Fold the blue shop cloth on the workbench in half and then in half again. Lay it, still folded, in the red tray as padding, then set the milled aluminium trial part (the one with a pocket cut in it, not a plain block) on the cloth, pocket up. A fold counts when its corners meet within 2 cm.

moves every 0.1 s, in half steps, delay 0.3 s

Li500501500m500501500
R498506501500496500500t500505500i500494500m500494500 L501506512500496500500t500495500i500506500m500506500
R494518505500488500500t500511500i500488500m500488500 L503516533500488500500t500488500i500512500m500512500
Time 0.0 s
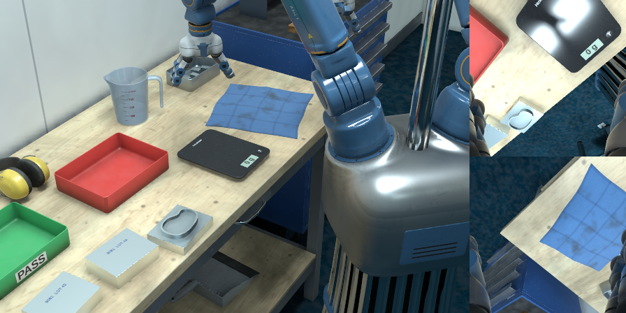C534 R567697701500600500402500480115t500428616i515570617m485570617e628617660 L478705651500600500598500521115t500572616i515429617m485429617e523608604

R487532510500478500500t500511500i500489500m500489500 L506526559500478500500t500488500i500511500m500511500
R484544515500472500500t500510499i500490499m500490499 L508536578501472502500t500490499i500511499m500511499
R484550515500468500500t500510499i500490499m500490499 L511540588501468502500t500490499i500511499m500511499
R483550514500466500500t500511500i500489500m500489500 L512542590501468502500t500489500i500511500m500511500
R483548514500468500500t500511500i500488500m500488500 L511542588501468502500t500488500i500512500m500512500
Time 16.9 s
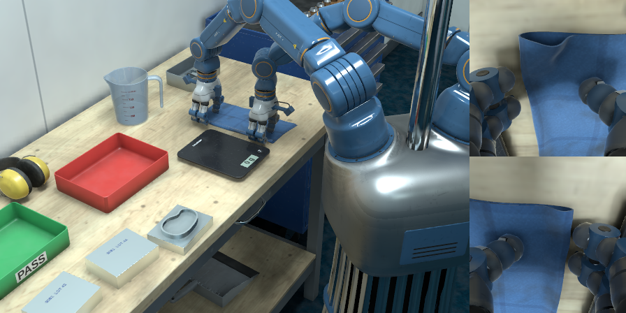C534 R520766680500600500445500416040t500468616i515530617m485530618e582668664 L478766707500600500555500584051t500538616i515464617m485464617e517662662

R511440494 L502440499
R522426493 L510432500500512500500
R534432498500504500500 L521442504500526500500
R539450505500506500500 L526464507500532500500
R539466507500506500500 L527482509500534500500
R538474506499506498500 L529492508500536500500
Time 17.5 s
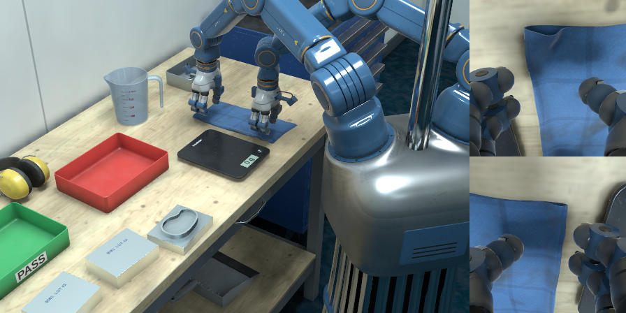C534 R523756679500600500445500416040t500468616i515530617m485530618e585658665 L479756707500600500557500582052t500538616i515463617m485463617e519654661

R537476504499506498500 L529492508500536500500
R538478506500506500500 L529492508500536500500
R536476507500506500500 L529492508500536500500
R536476507500506500500 L529494508500536500500
R538476506500506500500 L529492508500536500500
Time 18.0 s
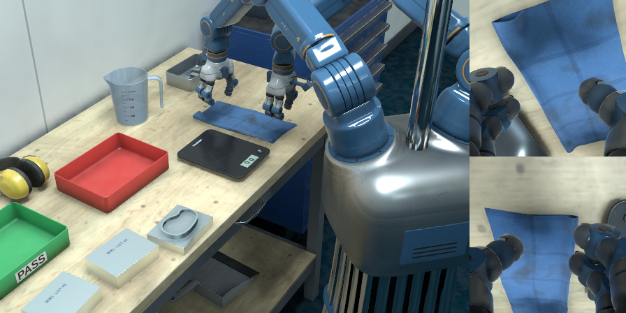C534 R533746681500600500440500420040t500468616i515530617m485530618e594646667 L487750710500600500581500559052t500538616i515463617m485463617e522648659

R539476507500506500500 L529492508500536500500
R539476507500506500500 L529492508500536500500
R538478506499506498500 L530492509500536500500
R538478506499506498500 L529492508500534500500
R536476507500506500500 L529494508500534500500
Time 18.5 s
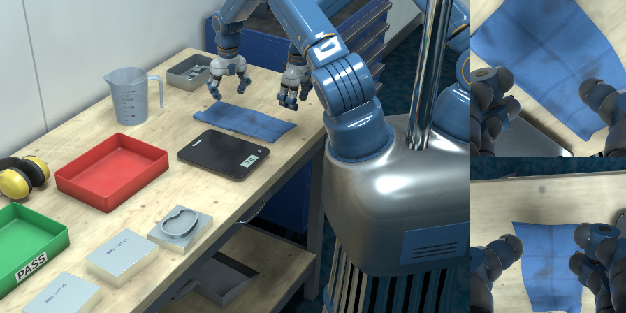C534 R543740683500600500436500423040t500468616i515530617m485530618e602637667 L495748712500600500596500528052t500538616i515463617m485463617e524645659

R536476507500506500500 L529494508500536500500
R538476506500506500500 L529492508500536500500
R538476506500506500500 L529492508500536500500
R538476506499506498500 L529492508500536500500
R538478506499506498500 L529492508500536500500
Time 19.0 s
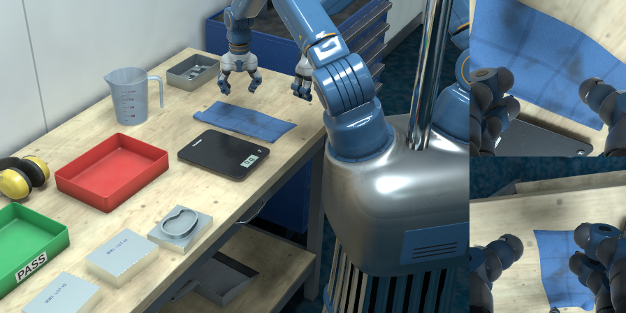C534 R554733684500600500432500427040t500468616i515530617m485530618e611630667 L503747714500600500600500494052t500538616i515463617m485463617e526643659

R535478506500506500500 L528492506500534500500
R535478506 L528494506500532500500
R527482505502504499500 L521496507500526500500
R517488502 L514496504500516500500
R511492501500502500500 L508498501500510500500
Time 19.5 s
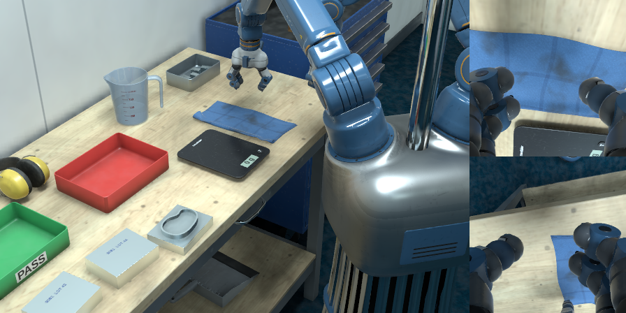C534 R564727686500600500427500431040t500468616i515530617m485530618e620624666 L511745716500600500592500461052t500538616i515463617m485463617e528641659

R510494503 L506498501500510500500
R506496501 L506498501
hold
hold
hold
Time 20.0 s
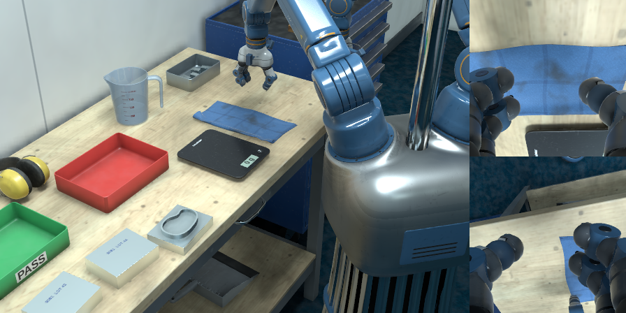C534 R569724687500600500426500433040t500468616i515530617m485530618e625621665 L514744717500600500584500446052t500538616i515463617m485463617e529641659

L490520487499500498500
L481544476
L475558469
L474560467
L474560467499500498500
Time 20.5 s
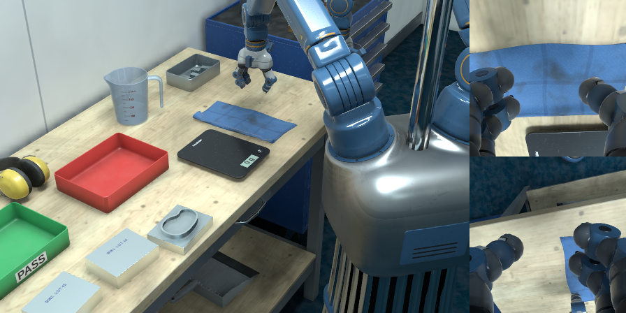C534 R569724687500600500426500433040t500468616i515530617m485530618e625621664 L513747716500600500584500445052t500538616i515463617m485463617e528641659

L476554470
L484542480
L493530488
L498522497
L500520500
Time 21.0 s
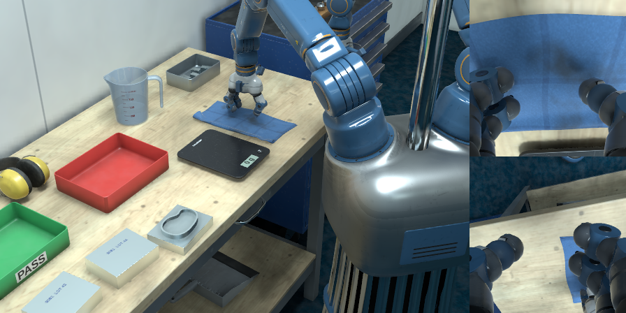C534 R569724687500600500426500433040t500468616i515530617m485530618e625621664 L507763708501600499584498446052t500538616i515463617m485463617e522649660

hold
L500504497
hold
hold
L502504499499500498500t500495500i500504501m500504501
L502506499498500497500
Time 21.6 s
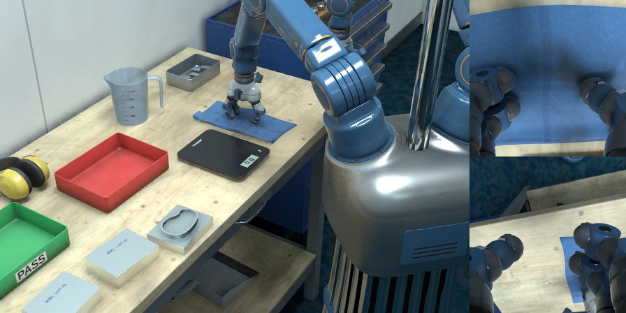C534 R569724687500600500426500433040t500468616i515530617m485530618e625621664 L506767707501600499584499446051t500538616i515464617m485464617e521653661

Lt500495500i500504500m500504500
Lt500494500i500505500m500505500
Lt500494500i500505500m500505500
Lt500494500i500505500m500505500
L502506496t500494500i501505500m500505500
Lt500494500i501505500m500505500
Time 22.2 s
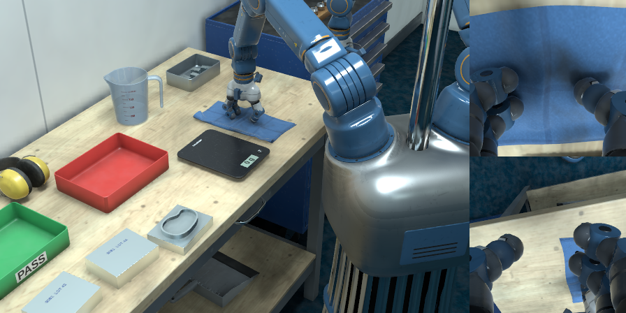C534 R569724687500600500426500433040t500468616i515530617m485530618e625621664 L506767707501600499584498446043t500533616i515467617m485467617e520653661

Lt500494500i500504500m500505500
Lt500494499i500504500m500505500
Lt500494499i500504500m500505500
Lt500495500i500504500m500504500
Lt500496500i500504500m500504500
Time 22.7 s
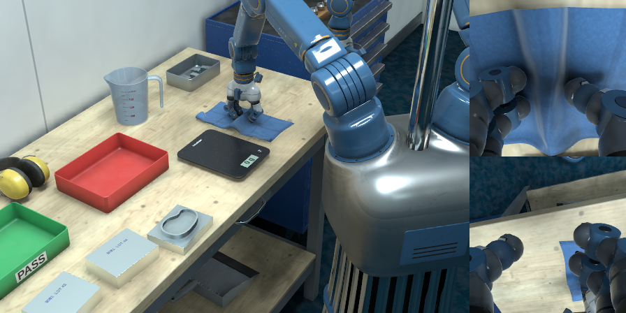C534 R569724687500600500426500433040t500468616i515530617m485530618e625621664 L506767707502600499584498446028t500525616i515474617m485474617e520653661

Lt500496500i500504500m500504500
Lt500496500i500504500m500504500
L502504499t500496500i500504500m500504500
Lt500496500i500504500m500504500
Lt500496500i500504500m500504500
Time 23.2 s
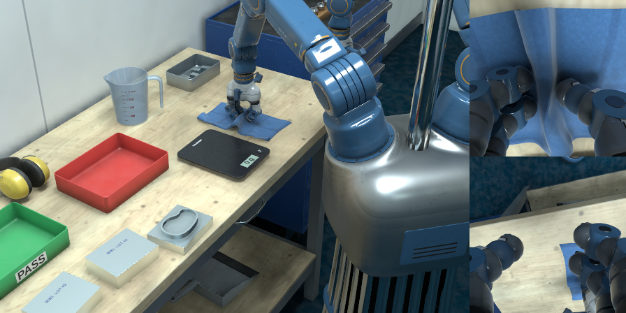C534 R569724687500600500426500433040t500468616i515530617m485530618e625621664 L506767707502600499584498446015t500518616i515479617m485480617e520654661

Lt500496500i500504500m500504500
Lt500496501i500504501m500505503
Lt500496500i500505503m500505503
Lt500495500i500506503m500506502
L502506496t500494500i500507501m500505500
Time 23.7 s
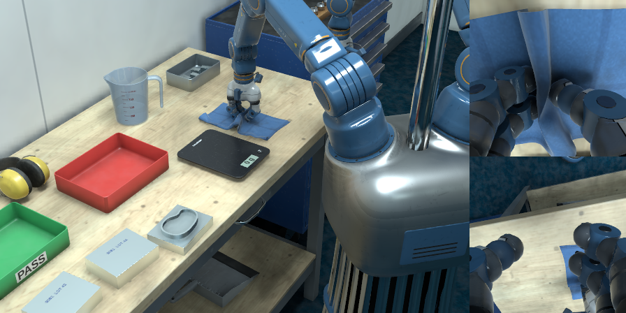C534 R569724687500600500426500433040t500468616i515530617m485530618e625621664 L506768707502600498584497446004t500512615i515485617m485485617e520654661

hold
Lt500498498i501504498
Li500501499m500504498
Li501500500m500499500
Lt500491496i500501500m500501500
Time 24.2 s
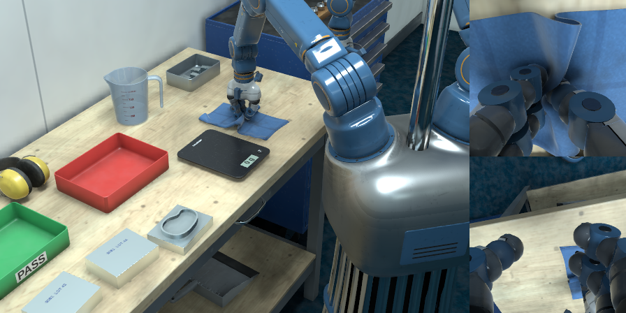C534 R569724687500600500426500433040t500468616i515530617m485530618e625621664 L506767707502600499584498446000t500509618i515491620m485491620e520653661

Lt500490496m500501500
Li500502499
Lm500502499
hold
hold
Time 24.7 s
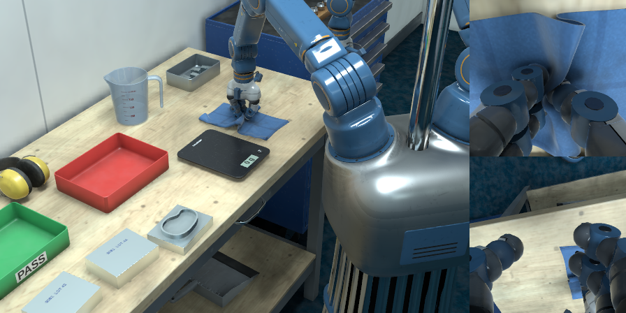C534 R569724687500600500426500433040t500468616i515530617m485530618e625621664 L506767707502600499584498446000t500509618i515491620m485491620e520653661

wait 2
L505480496
L506454495500500500500e501462482
L506434495501500502500t500492496
L508428494501500502500
L511426494501500502500
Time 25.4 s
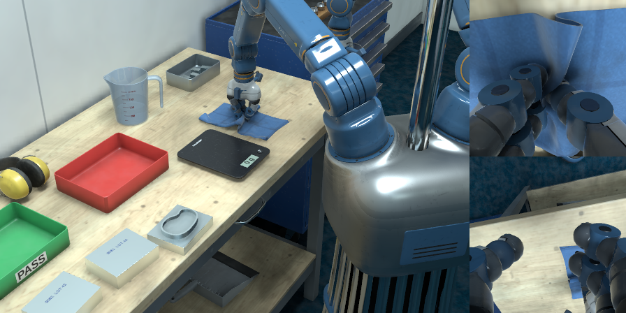C534 R569724687500600500426500433040t500468616i515530617m485530618e625621664 L506765707502600498584497446000t500509618i515490620m484491620e520652660

L514430492
L522436485501500502500
L531440478
L539444475
L543448474
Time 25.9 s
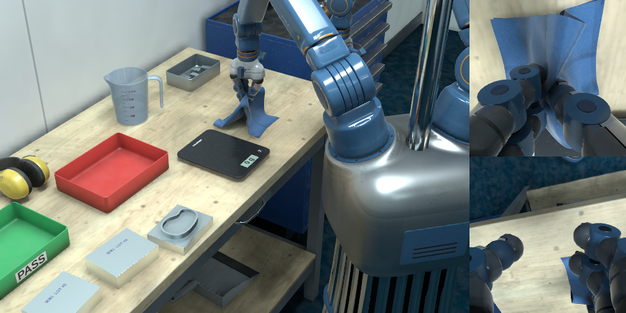C534 R569724687500600500426500433040t500468616i515530617m485530618e625621664 L509747705501600500584499446000t500508618i515490621m484491620e523637653

L537458476
L528468480
L515482490
hold
hold
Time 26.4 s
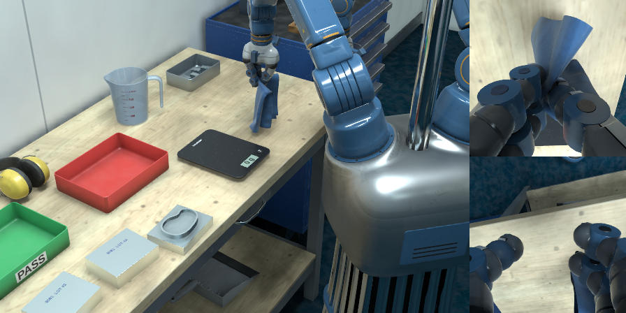C534 R569724687500600500426500433040t500468616i515530617m485530618e625621664 L518732699500600501584501445000t500508618i515490621m484491620e529624644

hold
hold
L500498497
hold
hold
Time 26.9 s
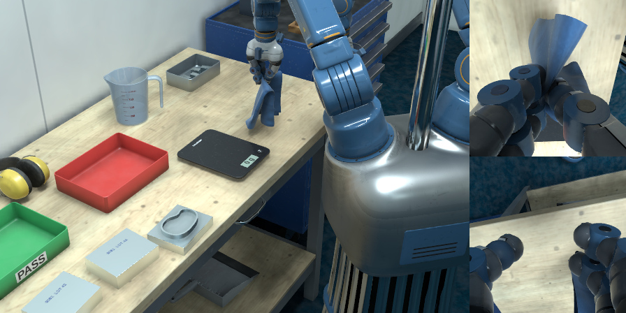C534 R569724687500600500426500433040t500468616i515530617m485530618e625621664 L520730698500600501584500446000t500508618i515490621m484491620e530622643

hold
hold
hold
hold
hold
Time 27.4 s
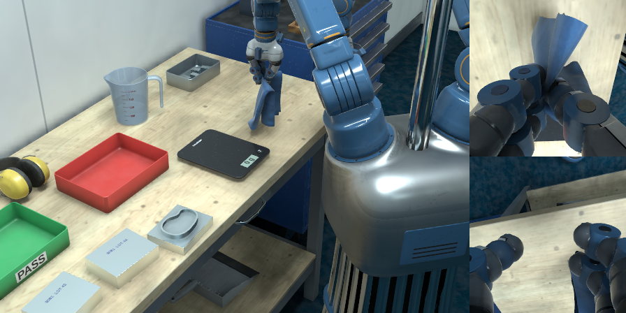C534 R569724687500600500426500433040t500468616i515530617m485530618e625621664 L520730698500600500584500446000t500508618i515490621m484491620e530622642

hold
hold
hold
hold
hold
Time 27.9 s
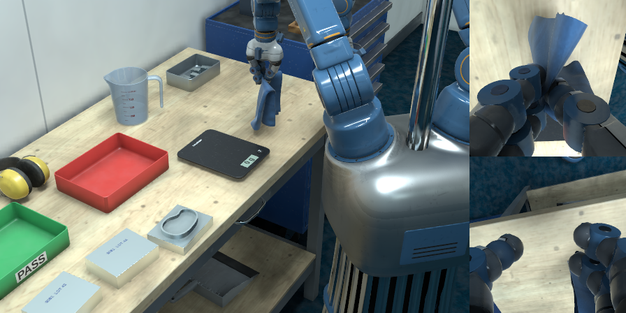C534 R569724687500600500426500433040t500468616i515530617m485530618e625621664 L520730698500600500584500446000t500508618i515490621m484491620e530622642

hold
hold
hold
hold
hold
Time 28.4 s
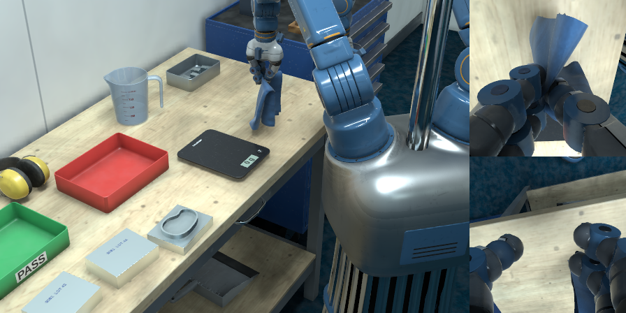C534 R569724687500600500426500433040t500468616i515530617m485530618e625621664 L520730698500600500584500446000t500508618i515490621m484491620e530622642

hold
hold
L488520507
L474540515
L465546523
L458544528
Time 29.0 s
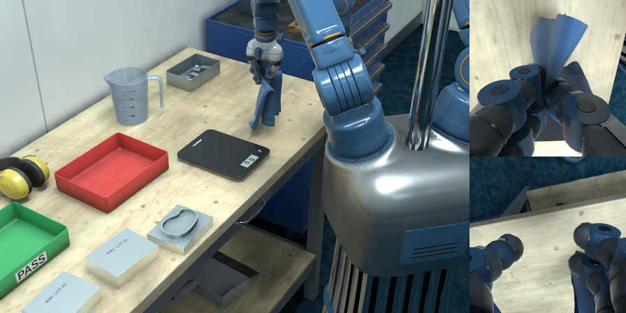C534 R569724687500600500426500433040t500468616i515530617m485530618e625621664 L520730698500600500584500446000t500508618i515490621m484491620e530622642

L455542528
L457542526
L459544525
L459544525
L460544524
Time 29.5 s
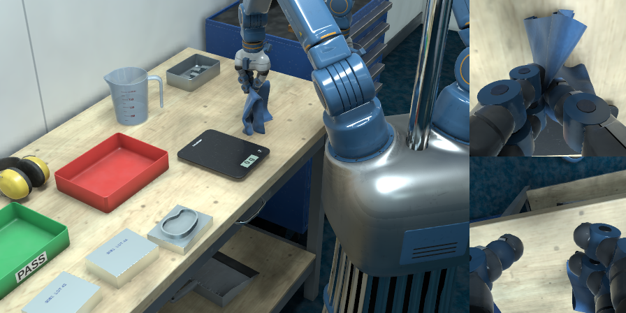C534 R569724687500600500426500433040t500468616i515530617m485530618e625621664 L510742704500600500584500446000t500508618i515490621m484491620e525633651

L462544523
L463540521
L466534522
L468530520
L468530518
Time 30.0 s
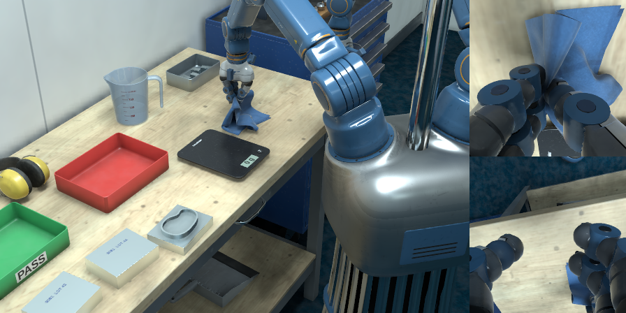C534 R569724687500600500426500433040t500468616i515530617m485530618e625621664 L499754711500600500584500446000t500508618i515490621m484491620e519647658

L471528518
L472524517
L485512510
hold
L500498500
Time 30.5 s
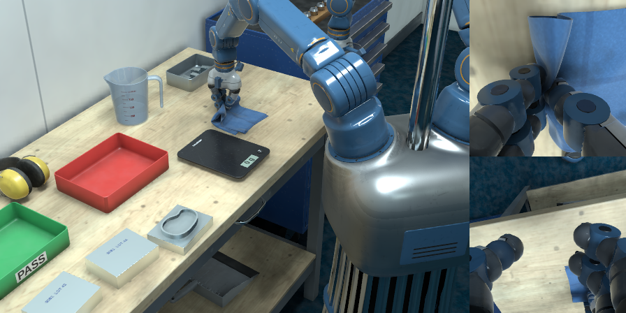C534 R569724687500600500426500433040t500468616i515530617m485530618e625621664 L490763717500600500584500446000t500508618i515490621m484491620e515661661

hold
hold
L492500503
L485498510
L483498511
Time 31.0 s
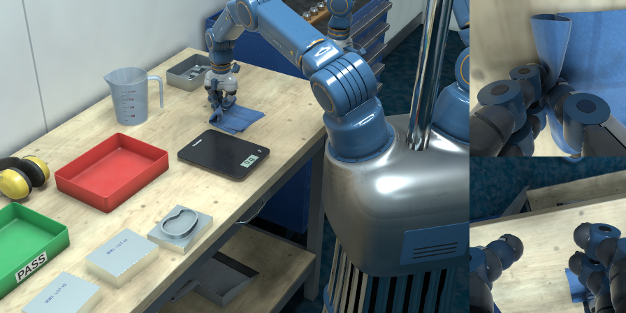C534 R569724687500600500426500433040t500468616i515530617m485530618e625621664 L488765718500600500584500446000t500508618i515490621m484491620e515664662

L482500509
L482500509
L485500510
L492500506
hold
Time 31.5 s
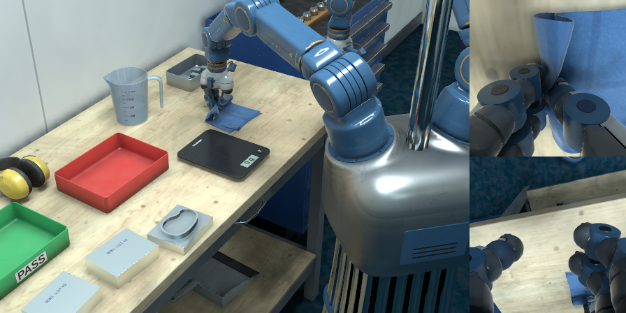C534 R569724687500600500426500433040t500468616i515530617m485530618e625621664 L485765721500600500584500446000t500508618i515490621m484491620e514668662

hold
hold
hold
L509472493
L522442485
L528424480
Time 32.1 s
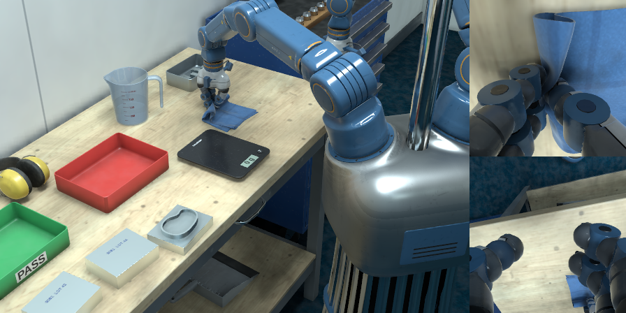C534 R569724687500600500426500433040t500468616i515530617m485530618e625621664 L483765722500600500584500446000t500508618i515490621m484491620e513671662

L526424475498498501500
L512422467497492500500
L496420460499484498500
L473422450500476500500
L457426442500470500500
